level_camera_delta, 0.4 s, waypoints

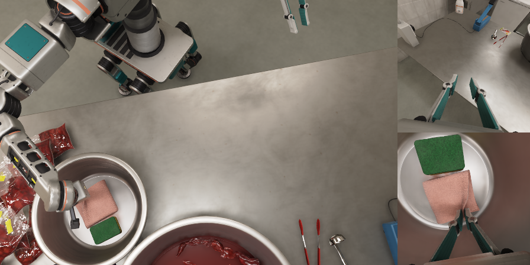R -412 1166 67, -11 99 4, -87 -7 -49, 8. L 325 916 601, 40 74 -54, -80 0 -60, 36. Camera 1219, 0 97 25, 100 0 0

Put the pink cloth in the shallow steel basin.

R497500498500500500501 L500500500500500500500
